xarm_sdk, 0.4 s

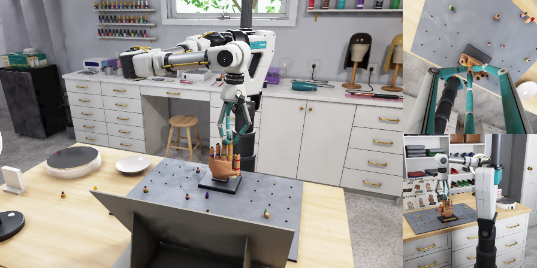R 400 -324 188, 0 -3 -100, -70 -71 2, 10, tips 0 -12 198, 10 6 198, -10 5 199. Base. Camera 1187 -799 611, -83 39 -40, 42 91 -1
arm.set_servo_cartesian([400.2, -324.2, 188.3, 178.8, -1.4, -44.5])
arm.set_gripper_position(50)
arm.move_thumb(0.0, -11.7, 198.1)
arm.move_index(10.4, 5.8, 198.2)
arm.move_middle(-9.6, 5.2, 198.9)
base.move(0.0, 0.0, 0.0)

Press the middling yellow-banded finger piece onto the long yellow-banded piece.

arm.set_servo_cartesian([399.8, -323.9, 183.8, 178.8, -1.5, -44.5])
arm.set_gripper_position(10)
arm.move_thumb(0.0, 0.6, 194.0)
arm.move_index(-5.6, -5.1, 191.1)
arm.move_middle(7.6, -4.6, 191.8)
base.move(0.0, 0.1, 0.0)
